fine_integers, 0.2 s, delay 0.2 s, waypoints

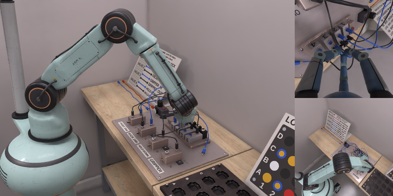R 499 -216 118, 54 51 -67, 62 30 73, 8, tips 0 -15 146, 9 4 147, -9 5 147. Camera -279 -1015 755, 53 73 -44, 81 -59 -2
49929,-21604,11761,13011,23320,11360,755,0,-1536,14643,859,444,14719,-917,465,14741

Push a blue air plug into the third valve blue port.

49920,-21604,11578,13018,23307,11351,477,0,-1510,14594,655,395,14655,-734,403,14688
